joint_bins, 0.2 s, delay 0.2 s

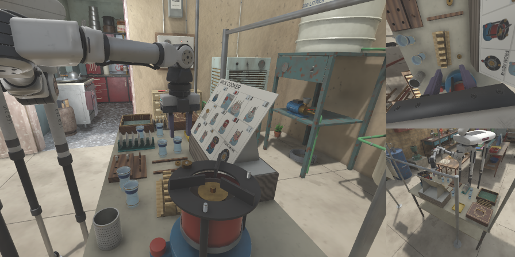R joints 53 109 -89 106 -71 85 113, 718 14 246, 0 0 -100, 87 49 0, 42. Torso joints 687. Base. Camera 854 -536 471, -16 92 -35, 98 18 2

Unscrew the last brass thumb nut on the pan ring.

135 133 123 116 132 127 180 97 128 128 128 128
